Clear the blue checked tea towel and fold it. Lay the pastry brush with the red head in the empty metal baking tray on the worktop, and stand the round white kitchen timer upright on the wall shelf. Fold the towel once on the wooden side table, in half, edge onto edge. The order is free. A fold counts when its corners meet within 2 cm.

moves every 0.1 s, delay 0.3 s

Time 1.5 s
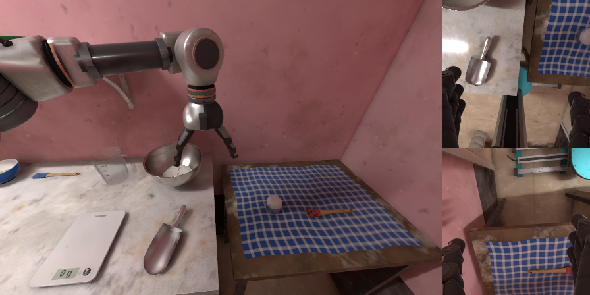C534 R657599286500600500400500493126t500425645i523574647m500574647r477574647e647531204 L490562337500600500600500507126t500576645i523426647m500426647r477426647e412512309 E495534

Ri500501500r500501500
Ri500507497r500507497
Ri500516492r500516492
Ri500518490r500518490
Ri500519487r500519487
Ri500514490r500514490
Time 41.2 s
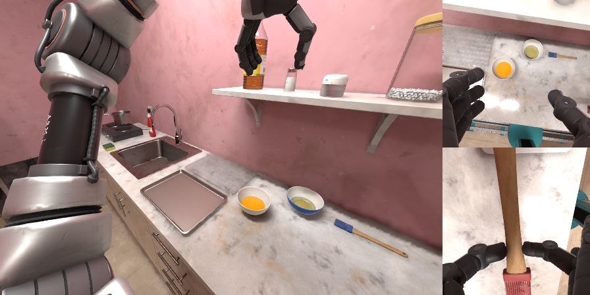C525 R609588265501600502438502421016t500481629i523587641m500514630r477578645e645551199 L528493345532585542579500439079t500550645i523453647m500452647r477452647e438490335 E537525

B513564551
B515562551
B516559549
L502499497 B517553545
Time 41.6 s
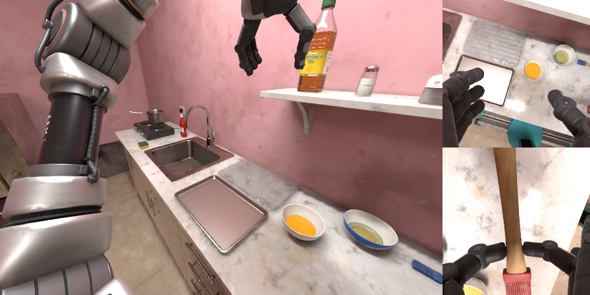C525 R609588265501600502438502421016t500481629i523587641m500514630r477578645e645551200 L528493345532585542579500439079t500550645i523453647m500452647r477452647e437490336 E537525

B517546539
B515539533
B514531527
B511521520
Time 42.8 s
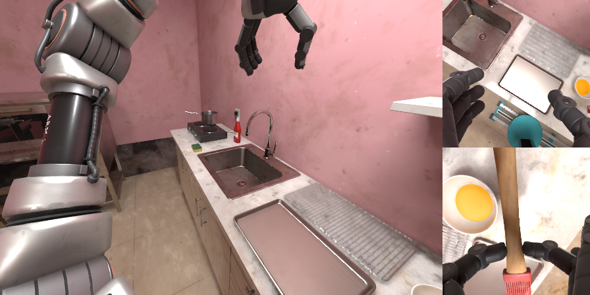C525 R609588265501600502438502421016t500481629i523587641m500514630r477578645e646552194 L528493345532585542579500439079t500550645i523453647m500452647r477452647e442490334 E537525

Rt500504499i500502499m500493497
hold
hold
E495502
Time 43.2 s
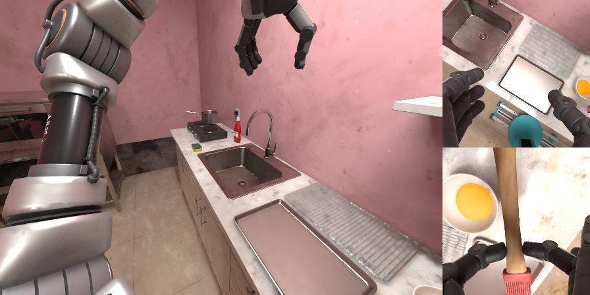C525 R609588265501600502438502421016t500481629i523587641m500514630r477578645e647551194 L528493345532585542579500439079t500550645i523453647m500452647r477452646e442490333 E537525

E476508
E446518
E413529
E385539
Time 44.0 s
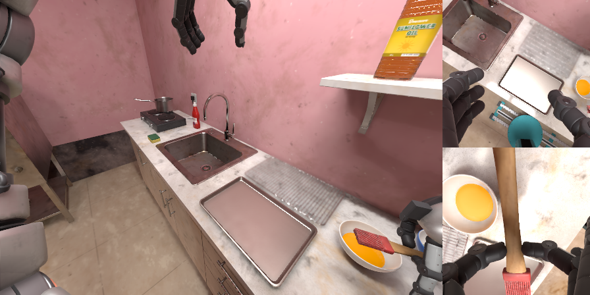C531 R591586299501600502466502406015t500480630i523589640m500513630r477578645e650549243 L490491349517585550594500467079t500550645i523453647m500452647r477452646e411488311 E519531

R500500499 E418528
hold
hold
hold
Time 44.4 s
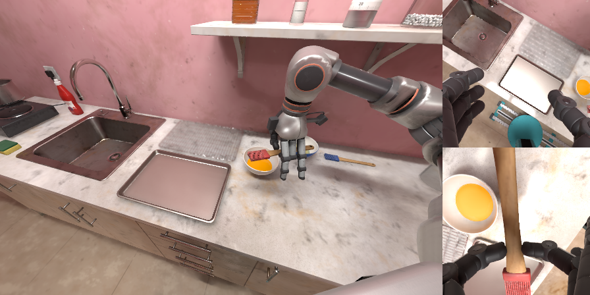C544 R531581342499600502529502404015t500480630i523589640m500513630r477578645e612545332 L420487321484585551595500530079t500550645i523453647m500452647r477452646e380484244 E482544

hold
hold
hold
hold
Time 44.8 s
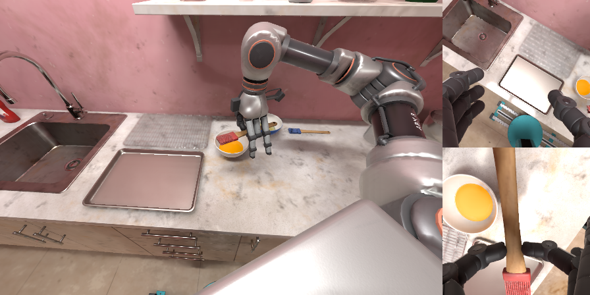C546 R519581345499600502539502408015t500480630i523589640m500513630r477578645e600544344 L411486313479585548592500540079t500550645i523453647m500452647r477452646e379483231 E476546

R492502500500501500500 L498512497t500495500i500503500m500504500r500504500
R482505500499503500500 L495525493t500490500i500509500m500510500r500510500
R473508500499504500500 L491537490t500488500i500511500m500512500r500512500
R467509500499505500500 L489544489500499499500i500505500m500505500r500505500
R465510500499506500500t500505497m500495498 L491540489499494497500t500496500i500505500m500505500r500505500
R466511499499505500500 L494533491498489495500t500499500i500501500m500501500r500501500e490509492
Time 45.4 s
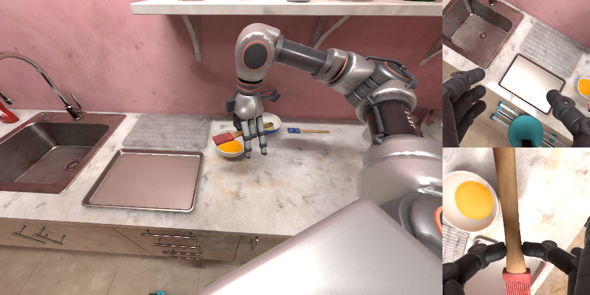C546 R514582345499600501537501407015t500480630i523589640m500513630r477578645e593544348 L409493311478585549591500540068t500544645i523458647m500458647r477458647e372488228 E476546

R467511499499505500500 L497529493497486494500t500493499i500505499m500505500r500505500
R467510500499506500500 L497527493497484494500t500498500i500501500m500501500r500501500
R466510500499506500500 L495527493497483494500t500491498i500505499m500505499r500505499
R465510500499505500500 L493527493497484494500t500501500i500501500m500499500r500501500
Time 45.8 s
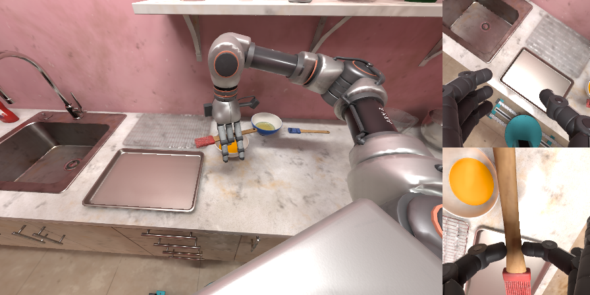C546 R501586345500600500530500405015t500480629i523589640m500513630r477578645e582545352 L406509307477586546587497548057t500539645i523463647m500463647r477463647e368493225 E476546

R465510500499505501500 L494527493497484493500m500499500
R466510499499505501500 L495527493498484493500r500499501
R467510500499506500500 L495527493498484494500i500499500r500499500
R467510500499506500500 L495526493497484494500e495506498
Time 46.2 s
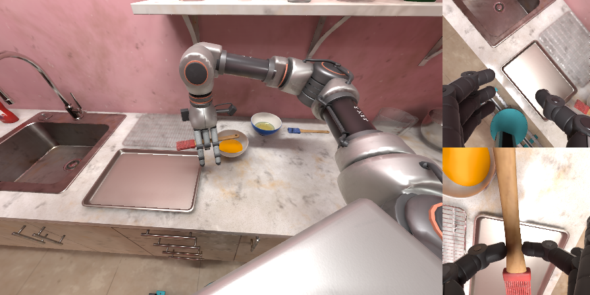C546 R483591345501600497521497402015t500481629i523589640m500514631r477578645e563547355 L403523303475590535570492571050t500534644i523466646m500466646r477466646e364497225 E476546

R466511500499505501500 L494527494497484494500e496506498
R466511500499505501500 L494527493497484494500
R466510499499505500500 L495527493497484493500
R466510499500506500500 L495527493498484493500
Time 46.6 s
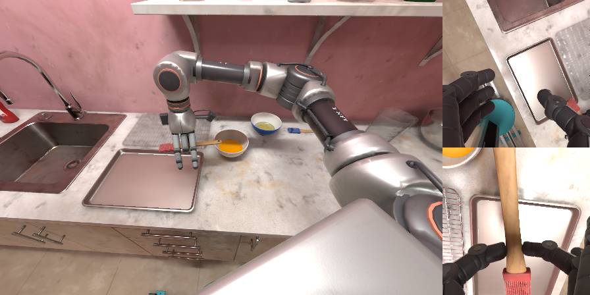C546 R468596345501600495512495401015t500481629i523589640m500514631r477578645e548550355 L401535300476594525549489587053t500536645i523465646m500465646r477465647e361500224 E476546

R466510500500506500500 L494527493498484494500
R467511500499505501500 L494527493498484494500
R469515499499506501500 L494527493497484494500
R471519500499506500500 L494527493497484494500e493511495
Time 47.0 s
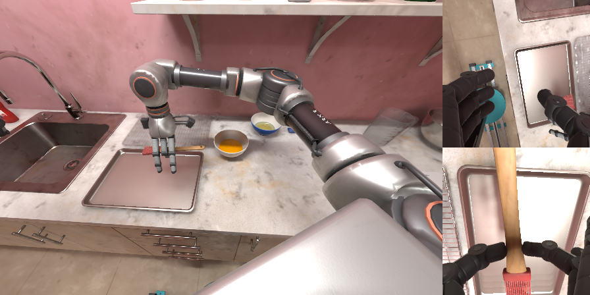C546 R455600345501600494504494400015t500481629i523589640m500514631r477578645e537551353 L399545297480596517528489595053t500536645i523465646m500465646r477465646e359504223 E476546

R475524500499504500500 L495527494498484494500e494510494
R480528500500503501500 L494527493498483494500
R487529500 L494527493498484493500
R492529500 L495526493498485494500
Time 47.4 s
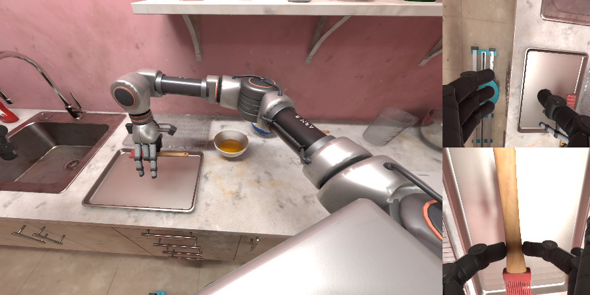C546 R441607345500600491495492400015t500481629i523589640m500514631r477578645e523554349 L396558293486599509502491600053t500536645i523465646m500465646r477465646e355510222 E476546

R496526500 L495524494498486495500
R499521500 L495521494498487495500
R501514500 L497516495498490496500
R501509500 L498512497499493497500
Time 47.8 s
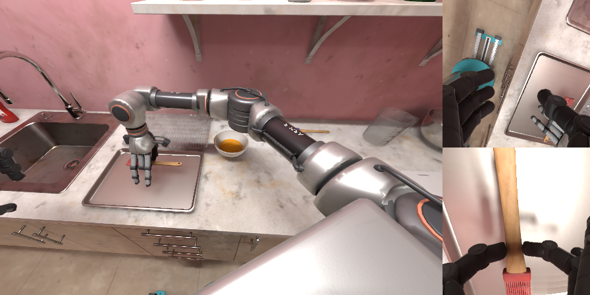C546 R434621345500600491493491401015t500481629i523589640m500514631r477578645e517562346 L394571290494600503474496596053t500536645i523465646m500465646r477465646e351518219 E476546

R501505500 L499507498
R500501500 L500502499500499500500
hold
hold
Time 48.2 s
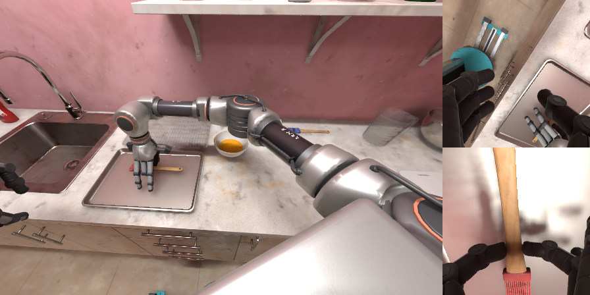C546 R434627345499600491493491401015t500481629i523589640m500514631r477578645e517565346 L392578288500600500461500592053t500536645i523465646m500465646r477465646e350522217 E476546

hold
hold
R500500500 L499500501
hold
hold
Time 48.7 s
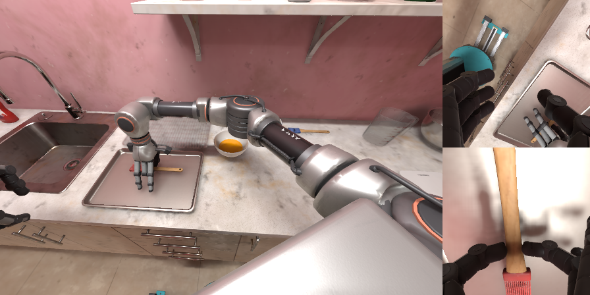C546 R434627345499600492493491401015t500481629i523589640m500514631r477578645e517565346 L393578288500600500460500592053t500536645i523465646m500465646r477465646e350522217 E476546

hold
R500501500
R500503500
R500505500
R500506500
R500506500
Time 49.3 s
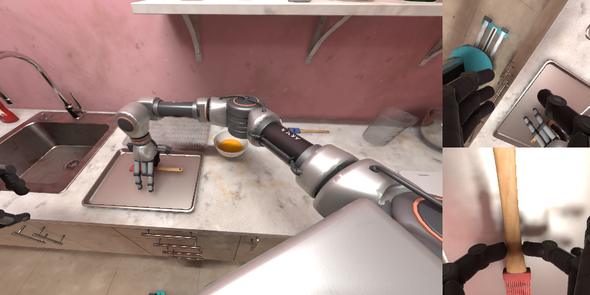C546 R434627345499600491493491401015t500481629i523589640m500514631r477578645e517565346 L392578288500600500460500592053t500536645i523465646m500465646r477465646e350522217 E476546

R500505500
R500505500
R500506500
R500499500
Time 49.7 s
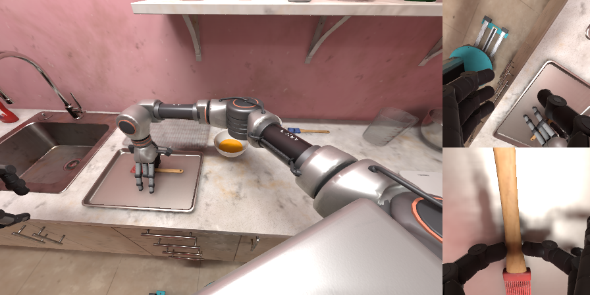C546 R434630345499600491493491401015t500481629i523589640m500514631r477578644e517566345 L392578288500600500460500592053t500536645i523465646m500465646r477465646e350522217 E476546

hold
R500500499
hold
hold
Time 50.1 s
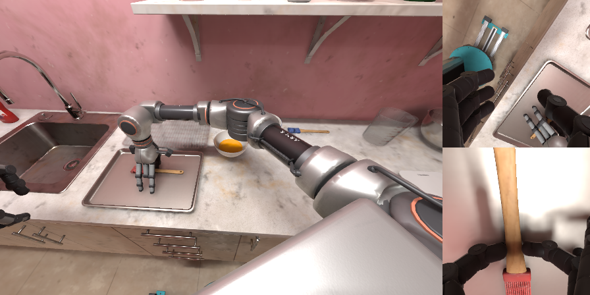C546 R434630345499600491493491401015t500481629i523589640m500514631r477579644e517567345 L392578288500600500460500592053t500536645i523465646m500465646r477465646e349522217 E476546

hold
Rt500503498m500496498
Rt500501499m500498499
Rt500499500m500501500r500499500 L500500499
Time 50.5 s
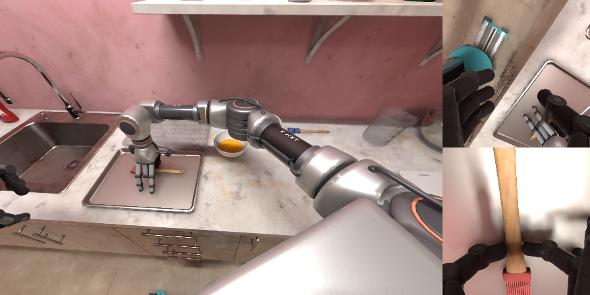C546 R434630345499600491493491401015t500481629i523589640m500514631r477579644e517567345 L392578288500600500460500592053t500536645i523465646m500465646r477465646e349522217 E476546

Rt500499500m500501500r500499500
Rt500498500m500502500r500500501
Rt500497500m500502500r500500501
Rt500496500i500503498m500506500r500506498
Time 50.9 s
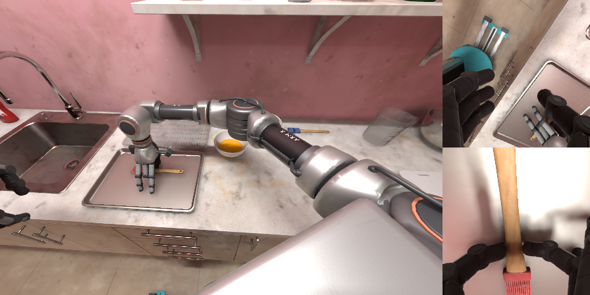C546 R434630345499600491493491401018t500480629i523589640m500515631r477579644e517567345 L392578288500600500460500592053t500536645i523465646m500465646r477465646e350522217 E476546

Rt500498500i500507495r500510495
Ri500510492r500519487
Rt500501500i500508493r500517488
Ri500507494
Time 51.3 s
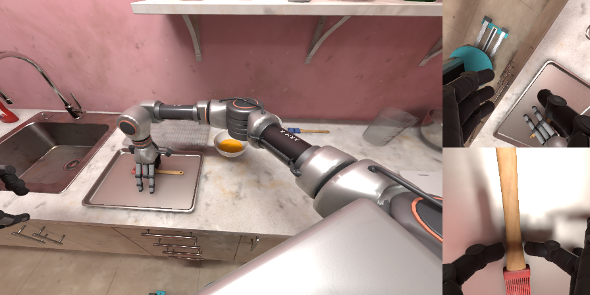C546 R434630345499600491493491401024t500477629i523590639m500519631r477583643e517567345 L392578288500600500460500592053t500536645i523465646m500465646r477465646e349522217 E476546

Ri500507494
Rr500502498
Ri500504496
Ri500504496
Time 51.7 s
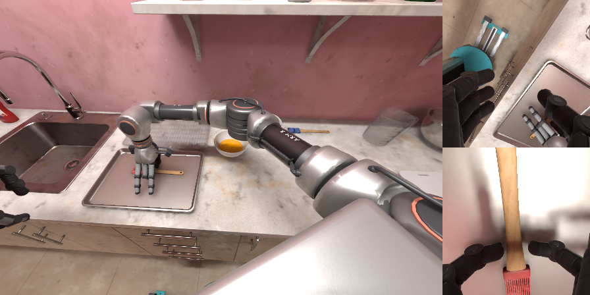C546 R434630345499600491493491401026t500477629i523597634m500521631r477601631e517566345 L392578288500600500460500592053t500536645i523465646m500465646r477465646e350522217 E476546

R500499500t500498500m500502500r500501499
R500493500i500504496
R500485500
R500477500
R500471500
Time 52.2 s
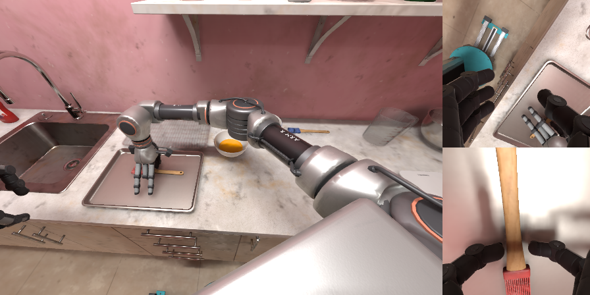C546 R434630345499600491493491401027t500477629i523599633m500522631r477602629e517566345 L392578288500600500460500592053t500536645i523465646m500465646r477465646e350522217 E476546

R503465499i500504496
R508459498
R517459495500498500500
R525462492500495499500i500504496
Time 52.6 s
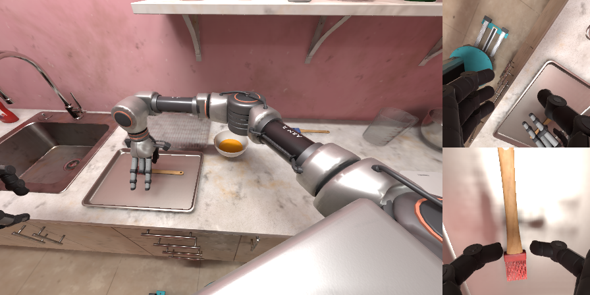C546 R434619345499600492493492401030t500476629i523598633m500523631r477602629e518559347 L392578288500600500460500592053t500536645i523465646m500465646r477465646e350522217 E476546

R533469490501492499500
R540476488501491500500
R543481487501491500500
R544483487501491500500i500506494
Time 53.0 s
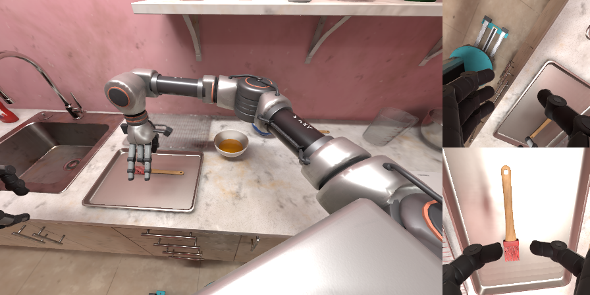C546 R442601342499600492498492400030t500476629i523598633m500523631r477602629e528551351 L392578288500600500460500592053t500536645i523465646m500465646r477465646e350522217 E476546

R545485486501491499500
R545485486501491499500i500504496
R544485487501491499500i500504496
R544485487500491499500
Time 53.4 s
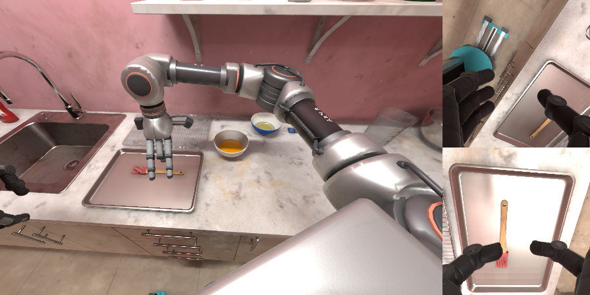C546 R462593336499600495512496401030t500475629i523598633m500523631r477602629e545547354 L392578288500600500460500592053t500536645i523465646m500465646r477465646e349522217 E476546

R544485486500491499500i500504496e538487499
R544485487501491499500e540480496
R542486487501492499500e537486495 L500500500
R537487488500492499500e533493495
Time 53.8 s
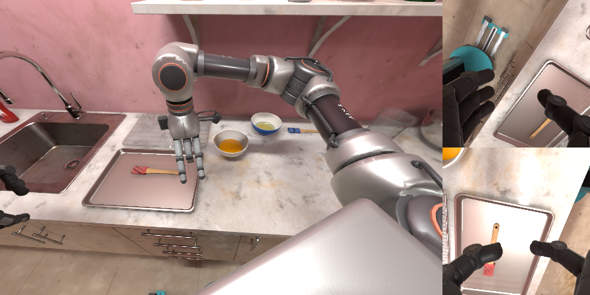C546 R481586330500600497525498403030t500475629i523598633m500523631r477602629e562543355 L392578288500600500460500592053t500536645i523465646m500465646r477465646e349522217 E476546

R530489491500494500500i500504496
R523493493500495499500
R513496496500497499500
hold
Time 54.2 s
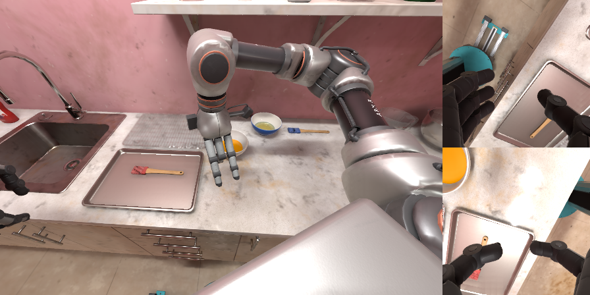C546 R498579325500600500537500407030t500475629i523598633m500523631r477602629e577538352 L392578288500600500460500592053t500536645i523465646m500465646r477465646e349522217 E476546

R500500500i500504496
Ri500506494
hold
hold
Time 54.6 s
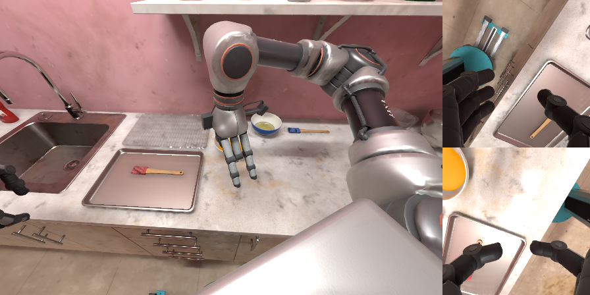C546 R503578323500600500540500408030t500475629i523598633m500523631r477602629e579538351 L392578288500600500460500592053t500536645i523465646m500465646r477465646e349522217 E476546

Rt500498502i500504496m500502501r500499501
Rt500488511i500497502m500513510r500492506
Rt500472517i500491507m500531517r500482513
Rt500460515i500483511m500539514r500476515
Rt500461506i500481509m500533505r500479511
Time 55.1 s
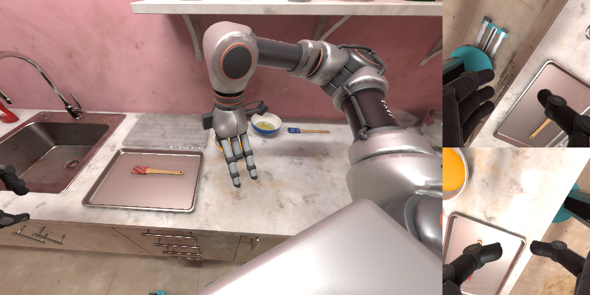C546 R503578323500600500540500408032t500474630i523599633m500524632r477602630e579538351 L392578288500600500460500592053t500536645i523465646m500465646r477465646e349522217 E476546

Rt500475500i500487506r500487506
Rt500487497m500511498
Ri500499500
Rt500497499
